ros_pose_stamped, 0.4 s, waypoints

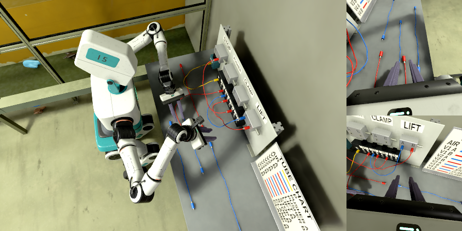R 461 -360 1098, 66 10 -74, 15 -99 0, 33. L 356 -150 912, 11 -66 -74, -99 -17 1, 34. Base. Camera 226 -708 2109, 8 44 -90, 97 -24 -3
right_pose: {position: {x: 0.4611, y: -0.3601, z: 1.0982}, orientation: {x: -0.931, y: -0.068, z: -0.356, w: 0.028}}
right_gripper: {position: 0.0334}
left_pose: {position: {x: 0.3556, y: -0.1502, z: 0.9120}, orientation: {x: 0.714, y: -0.602, z: 0.272, w: 0.233}}
left_gripper: {position: 0.0337}
base: {forward: 0.0000, left: 0.0000, turn_left: 0.000}

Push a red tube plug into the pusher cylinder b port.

left_pose: {position: {x: 0.3586, y: -0.1698, z: 0.8888}, orientation: {x: 0.715, y: -0.600, z: 0.275, w: 0.231}}
left_gripper: {position: 0.0253}
base: {forward: -0.0001, left: 0.0000, turn_left: 0.000}
